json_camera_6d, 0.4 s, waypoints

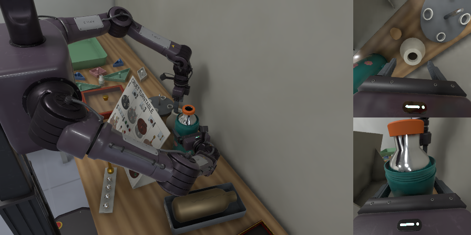R 41 50 1153, -40 -48 78, 92 -20 34, 103. L 10 -63 1298, -8 77 64, 28 -60 75, 84. Base. Camera 1697, 8 -76 -64
{"right": {"position": [0.041, 0.050, 1.153], "rotation": [0.009, -0.853, -0.522, 0.918, -0.200, 0.342], "gripper": 0.103}, "left": {"position": [0.010, -0.063, 1.298], "rotation": [-0.958, -0.234, 0.166, 0.277, -0.599, 0.751], "gripper": 0.084}, "base": [0.000, 0.000, 0.000]}

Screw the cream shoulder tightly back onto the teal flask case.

{"right": {"position": [0.041, 0.049, 1.153], "rotation": [0.009, -0.854, -0.521, 0.918, -0.200, 0.343], "gripper": 0.093}, "left": {"position": [0.007, -0.037, 1.322], "rotation": [-0.957, -0.239, 0.167, 0.281, -0.604, 0.745], "gripper": 0.084}, "base": [0.000, 0.000, 0.000]}
